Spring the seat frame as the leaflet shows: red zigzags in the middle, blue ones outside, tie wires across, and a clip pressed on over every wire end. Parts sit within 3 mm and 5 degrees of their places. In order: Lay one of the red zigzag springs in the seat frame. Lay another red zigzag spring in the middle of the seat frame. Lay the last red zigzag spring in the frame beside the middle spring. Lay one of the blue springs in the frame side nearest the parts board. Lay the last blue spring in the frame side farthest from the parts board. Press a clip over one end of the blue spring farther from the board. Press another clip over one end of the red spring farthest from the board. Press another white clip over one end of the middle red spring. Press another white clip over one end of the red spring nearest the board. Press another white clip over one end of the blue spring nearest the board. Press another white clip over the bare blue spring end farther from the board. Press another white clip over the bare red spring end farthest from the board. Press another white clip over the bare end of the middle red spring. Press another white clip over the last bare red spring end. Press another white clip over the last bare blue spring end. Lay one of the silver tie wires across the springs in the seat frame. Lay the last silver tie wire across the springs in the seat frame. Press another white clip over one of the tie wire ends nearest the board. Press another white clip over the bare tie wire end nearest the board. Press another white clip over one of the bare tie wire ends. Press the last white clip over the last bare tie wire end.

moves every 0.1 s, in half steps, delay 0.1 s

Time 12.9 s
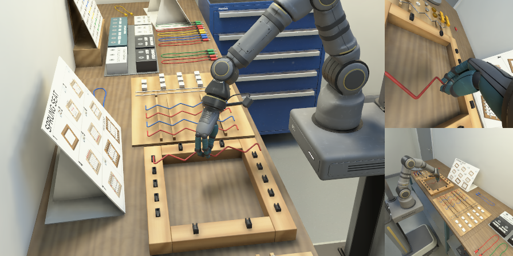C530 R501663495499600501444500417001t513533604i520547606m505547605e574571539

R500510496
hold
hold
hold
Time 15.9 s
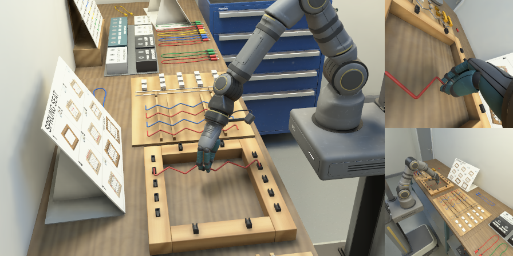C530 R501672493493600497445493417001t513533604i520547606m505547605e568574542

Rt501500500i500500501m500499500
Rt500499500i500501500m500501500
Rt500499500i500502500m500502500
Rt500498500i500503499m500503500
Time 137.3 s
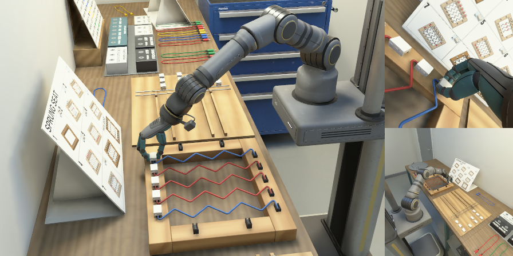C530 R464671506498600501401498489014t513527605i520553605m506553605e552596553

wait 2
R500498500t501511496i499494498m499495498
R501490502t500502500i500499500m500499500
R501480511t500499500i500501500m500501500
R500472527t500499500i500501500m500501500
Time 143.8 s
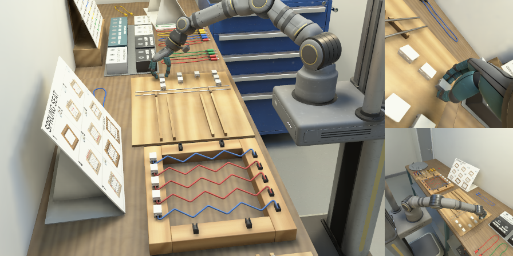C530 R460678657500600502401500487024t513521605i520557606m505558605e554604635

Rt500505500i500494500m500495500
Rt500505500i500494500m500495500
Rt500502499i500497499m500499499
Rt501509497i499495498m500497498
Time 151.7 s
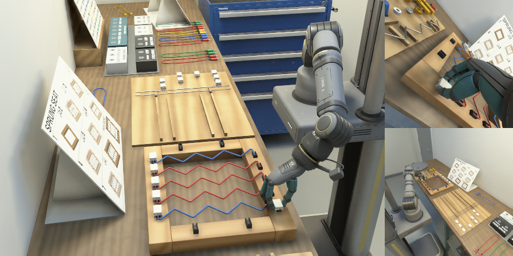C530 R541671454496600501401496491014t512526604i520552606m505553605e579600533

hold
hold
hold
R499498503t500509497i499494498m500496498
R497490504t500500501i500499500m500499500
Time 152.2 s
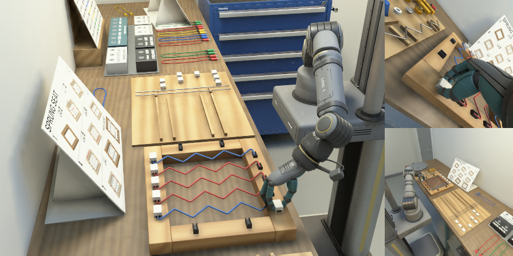C530 R541671454496600501401496491014t512526604i520552606m505553605e579601533

R490482512t500499500i500501500m500501500
R479474526t500499500i500502500m500502500
R462472546t500499499i500503500m500503500
R445474565t500500499i500504500m500503500
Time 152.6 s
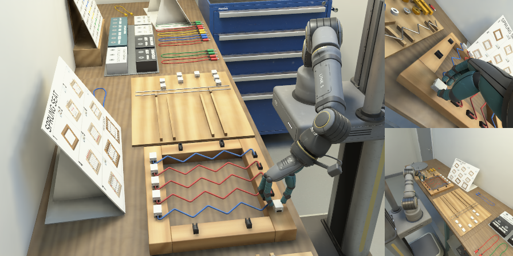C530 R540668457496600501401496490020t513522605i520553606m505554605e579598535

R431478586t500495499i500508500m500506500
R426480602t500495500i500506500
R421484611
R421488615501500497500
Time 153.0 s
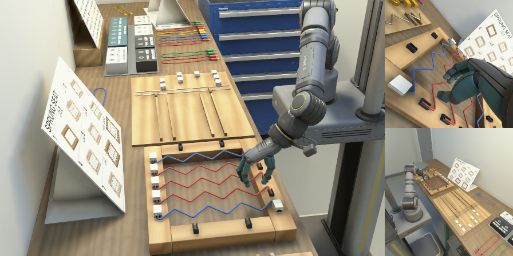C530 R528665471496600500401496491029t513519604i520561606m505560605e575588543

R422490617e481452570
R424490621e485456568
R427490622
R429490623
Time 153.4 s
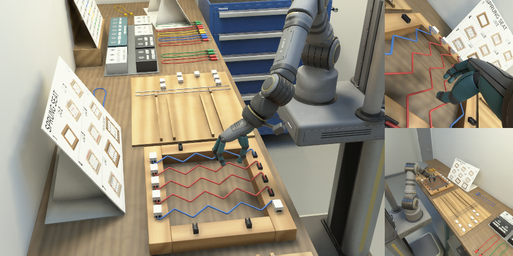C530 R515663491497600500401497490030t513518604i520561606m505561605e573578556

R433492625502500499500
R436494626
R439496629
R441496628
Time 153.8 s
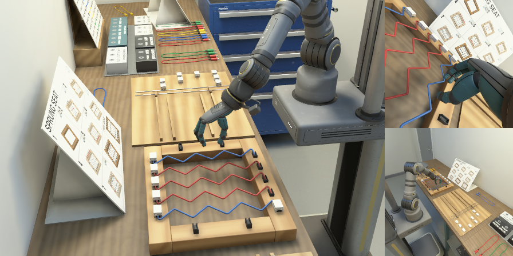C530 R503662513497600501401497490031t513518604i520561606m505561605e572573566

R442496630502498499500
R445498631
R448498633
R453498633499500498500
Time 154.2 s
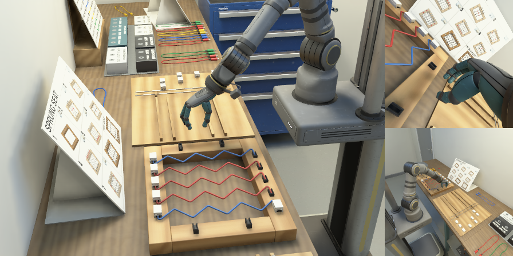C530 R493662535497600502401497489031t513518604i520561606m505561605e573570575

R455498634
R458498635
R460500634
R463500635502498499500
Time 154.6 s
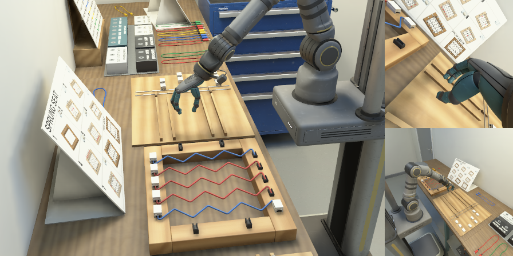C530 R486661558498600501401498489031t513518604i520561606m505561605e572569582

R463500637
R467500640
R470502640
R475504642
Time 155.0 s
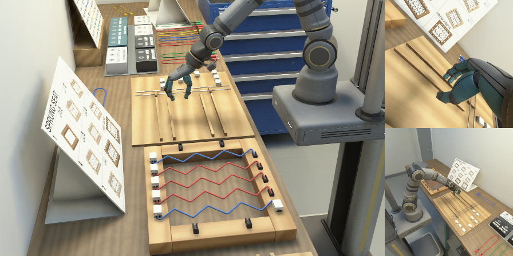C530 R480662581499600502401499488031t513518604i520561606m505561605e569569594

R478504643
R480504644
R484506642500498500500
R488508640
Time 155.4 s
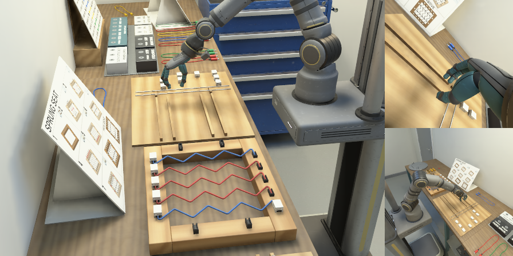C530 R476663605499600502401499488031t513518604i520561606m505561605e568573609

R492510640
R495510641502500499500e510548582
R501514640
R504516637
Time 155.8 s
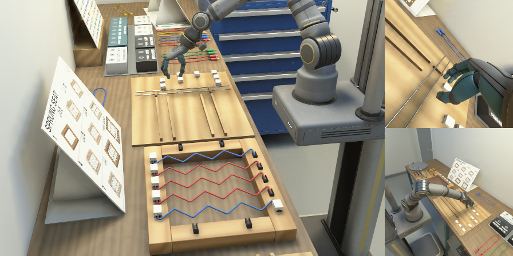C530 R474664629499600502401499487031t513518604i520561606m505561605e569580624

R508518628
R511522615
R512526595500500500500
R511528575
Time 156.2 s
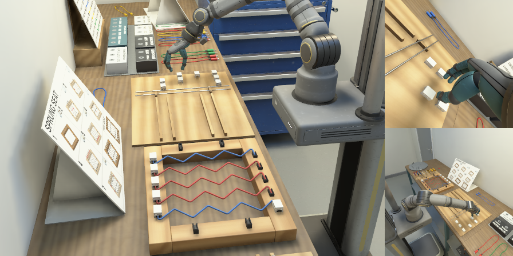C530 R476668651499600502401500487031t513518604i520561606m505561605e571589636

R508526547
R504522527
R503514510
hold
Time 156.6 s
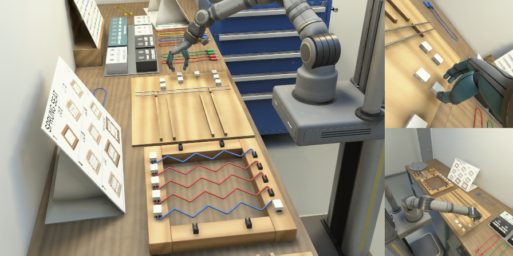C530 R477672660499600502401500487031t513518604i520561606m505561605e571595640

R500502500
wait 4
R499500498
hold
hold
R500504496
R500508496
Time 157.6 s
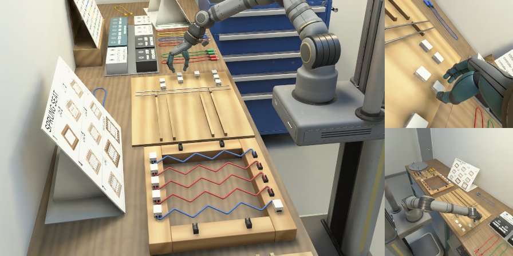C530 R477673660499600502401500487031t513518604i520561606m505561605e571596641

R500516496
R498520496
R498522496
R499518498
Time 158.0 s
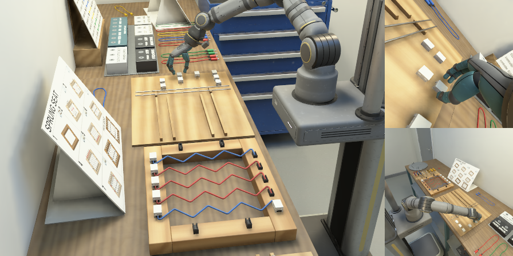C530 R477675659499600502401500487031t513518604i520561606m505561605e571596641

R499514498
hold
R499504498
R500502500
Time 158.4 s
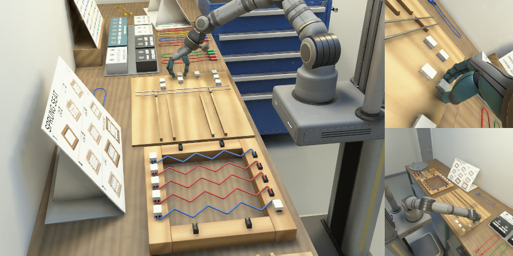C530 R477678659499600502401500487031t513518604i520561606m505561605e570598642

hold
hold
hold
Rt500503500i500495499m500497500
Rt500505500i500493499m500495500
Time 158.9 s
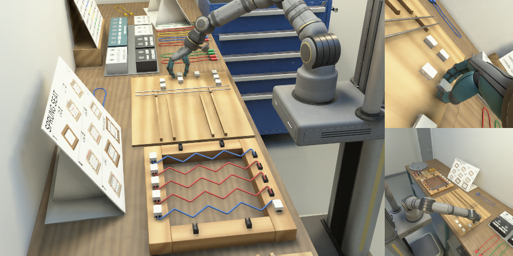C530 R477678659499600502401500487031t513518604i520561606m505561605e570598642

hold
Rt500504500i500495500m500495500
Rt500503500i500496500m500495500
Rt500503500i500496500m500495500
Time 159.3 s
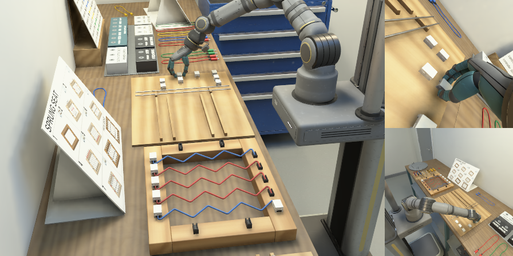C530 R477678659499600502401500487020t513522604i520554605m505556605e570598642

Rt500503500i500496500m500495500
Rt500501500i499500500m500499500
Rt501508498i499497499m500497498
Rt501515495i498494498m500494497
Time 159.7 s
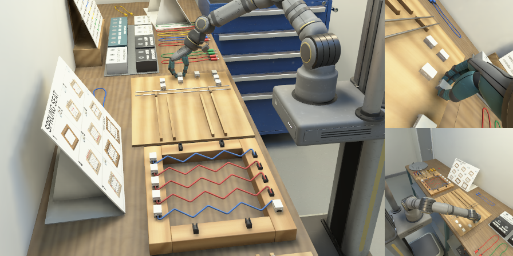C530 R477678659499600502401500487016t513523605i520552605m505552606e570598642

Rt502519493i499492497m499492496
Rt501518494i499492497
Ri499490497m499491496
R497494499
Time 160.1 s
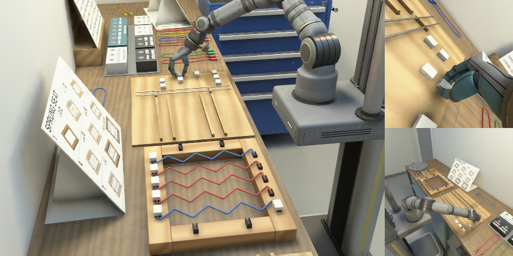C530 R477678659499600502401500487014t513526604i520552605m505552605e570598642

R497486499
R496470493i498491497
R495460485
R491452464
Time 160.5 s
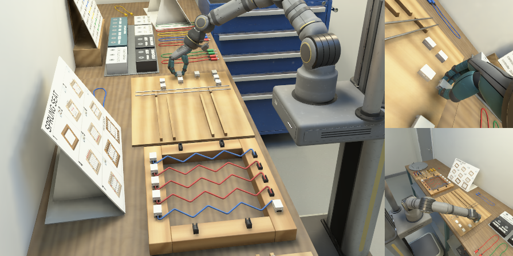C530 R477676659499600502401500487014t513525604i520551605m505552605e570597641

R487450442
R485454416
R484460396
R485468380
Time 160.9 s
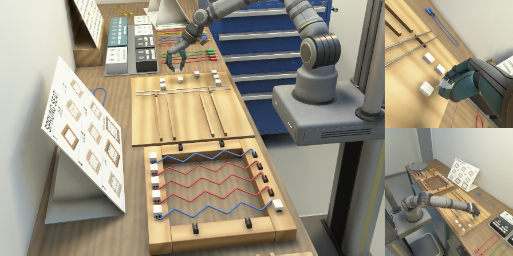C530 R475668650499600502401500487014t513525604i520551605m505552605e570590636

R488472374
R495478369
R498480367
R503484364
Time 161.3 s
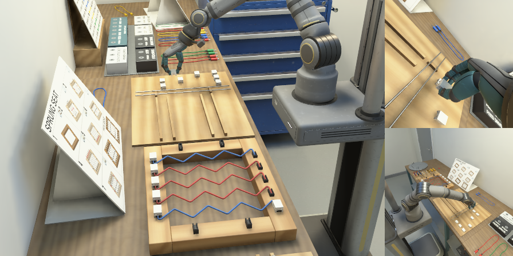C530 R473662629499600502401500487014t513525604i520551605m505552605e568581625

R506486365
R512488367
R514490368
R519490368
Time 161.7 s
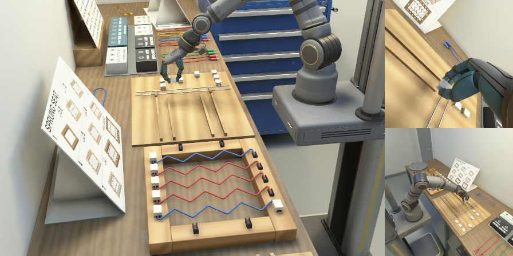C530 R474660605499600502401500487014t513525604i520551605m505552605e568574611

R523492368
R526492368
R529494369
R532496372
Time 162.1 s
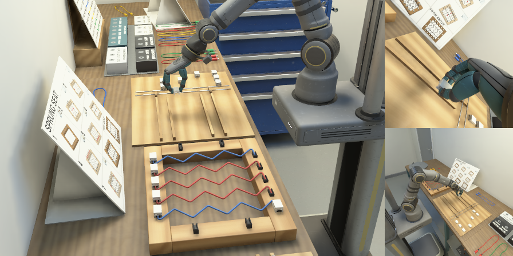C530 R478659582499600502401500487014t513525604i520551605m505552605e569570597

R537496372500498500500
R541498372
R545498370
R546498369e504500464
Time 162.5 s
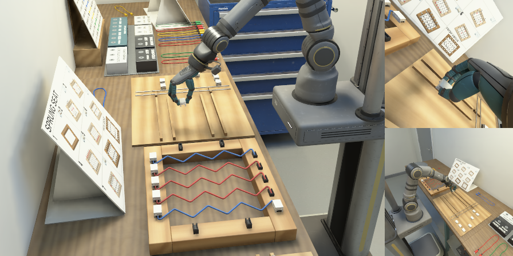C530 R484658560499600502401500487014t513525604i520551605m505552605e572568587

R547500371
R551500374
R554500375
R558502379
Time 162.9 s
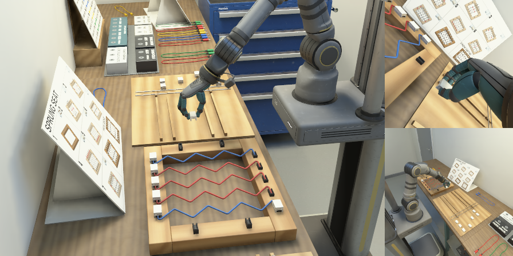C530 R492658538499600502401500486014t513525604i520551605m505552605e572569580

R561502380
R564504383
R565502385
R569504387
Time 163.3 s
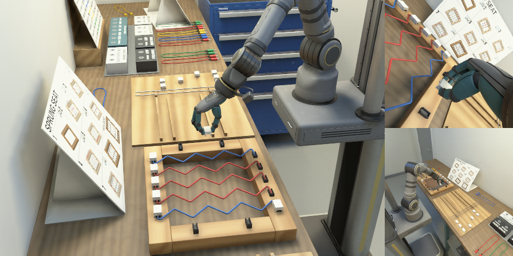C530 R503659516499600502401500486014t513525604i520551605m505552605e571571573

R571504388
R573506392
R576506393
R579508393
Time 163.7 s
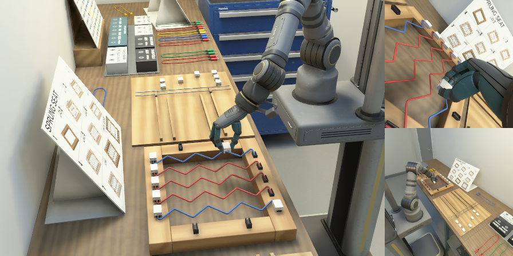C530 R515659497499600502401500487014t513525604i520551605m505552605e570574564

R580510397
R576514406
R571516418
R559518435
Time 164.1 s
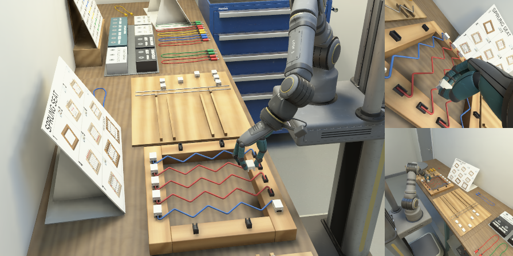C530 R529661478499600503401500487014t513525604i520551605m505552605e571581553

R548520449t500517495m500492497
R531520469
R518516482
R508510494
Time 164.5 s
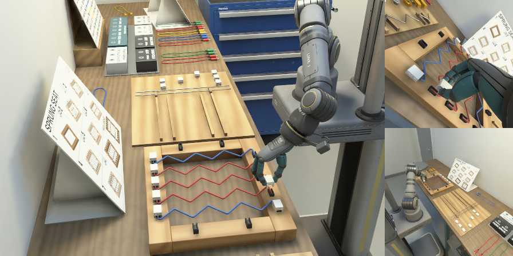C530 R538665468499600503401500486014t512525604i520551605m505552605e573587545

hold
hold
hold
hold
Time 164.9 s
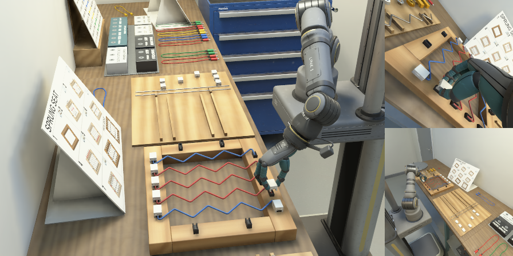C530 R539666467499600502401500486014t511525604i520551605m505552605e573588544

hold
hold
R497498504t503517494
hold
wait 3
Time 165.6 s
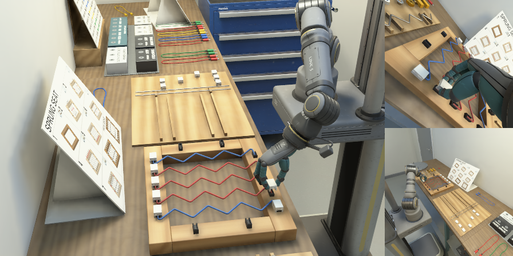C530 R539666467499600502401500486014t512525604i520551605m505552605e573588544

R499502503
R501504502499502503500
R502508504500506504500
R501508502498508505500
R501508502498508505500
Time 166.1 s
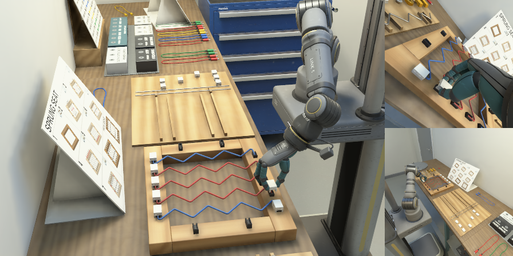C530 R539667468498600502401498488014t512525604i520551605m505552605e573588544

R501510502
R499510503
R499512503
R498510501
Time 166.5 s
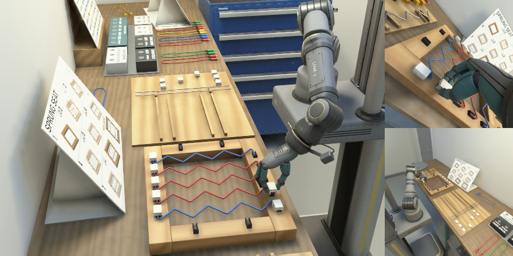C530 R539669468496600501400496491014t512525604i520551605m505552605e574589542

R499510503
R498510501e492508497
R499510503
R498508501
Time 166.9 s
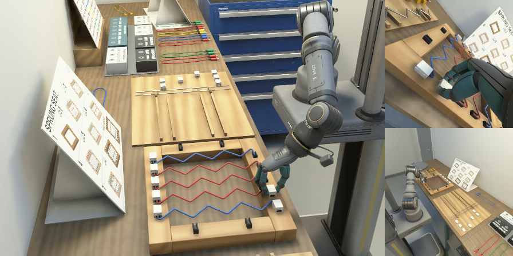C530 R539671468496600502400496491014t512525604i520551605m505552605e574590542

R498508501
hold
hold
R498498501t502513496i499493497m499493497
R497490504t501504499i500498499m500498499
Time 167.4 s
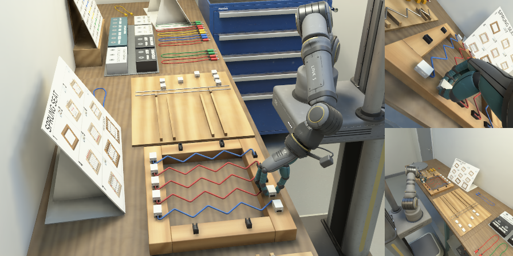C530 R539671468496600501400496491014t512525604i519551605m505552605e573590542

R492482511t500499500i500501500m500501500
R480474523t500499500i500501500
R464470545t500499500i500502500m500502500
R448474566t499500499i500503500m500503500
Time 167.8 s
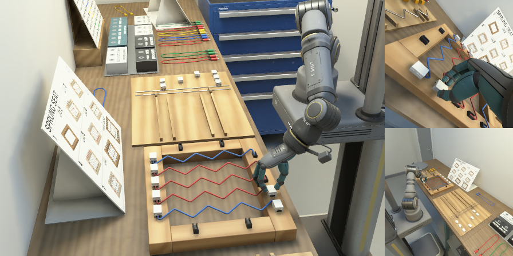C530 R538669469496600501400496491019t512520605i520552605m505553605e573589543

R434478587501500497500t499497499i500507500m500507500
R428480601502500495500t500496500i500507500m500507500
R424484612501500493500i500506500
R425488618503500492500
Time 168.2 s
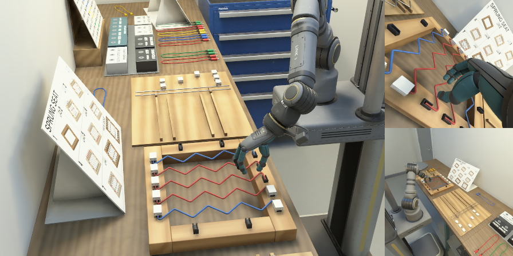C530 R527665484497600501400498491028t512519604i520559605m505559605e571581553

R429490621502500490500
R434490623502500490500
R437490625501500488500
R441492628501500488500
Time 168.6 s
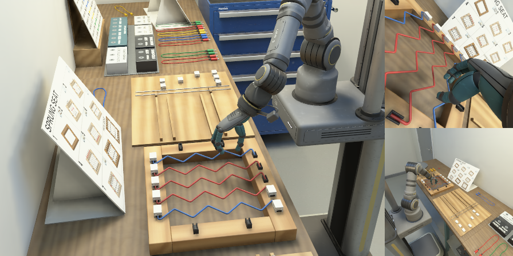C530 R515663505503600502401503490030t512518604i520561605m505561605e571574565

R444492629501500488500
R446494628502500490500
R448494629502498490500
R449496631502498490500
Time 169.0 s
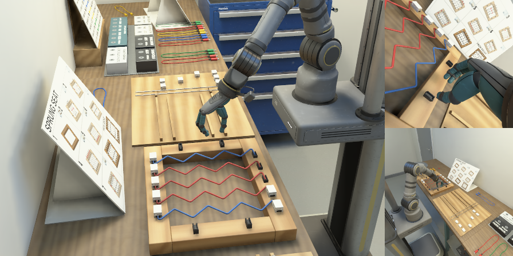C530 R505662527509600503401510490031t512518604i520561605m505561605e573570576

R454498632503500492500
R457498633501500493500
R462498633
R464498634501498497500
